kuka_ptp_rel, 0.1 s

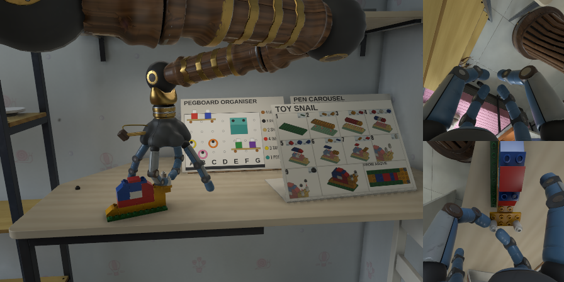R joints 58 89 -104 127 80 -80 81, 529 -234 78, 0 0 -100, 98 -20 0, 21, tips 0 -21 161, 120 0 175, 0 20 161, -122 0 175. L joints 95 90 -70 140 -74 102 -44, 386 428 295, 0 0 -100, 0 -100 0, 30, tips 0 25 178, 25 0 178, 0 -25 178, -25 0 178. Torso joints 384. Camera -227 -487 374, 96 17 -23, 17 -99 -2

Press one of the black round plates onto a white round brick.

R: PTP_REL {A1 0.02, A2 0.05, A3 0.11, A4 0.01, A5 0.11, A6 -0.06, A7 -0.03}
R: GRIP(28.1)
R: SET_index({index_x 4.2, index_y 0.0, index_z -3.2})
R: SET_ring({ring_x -1.7, ring_y 0.0, ring_z -1.2})
L: GRIP(29.9)
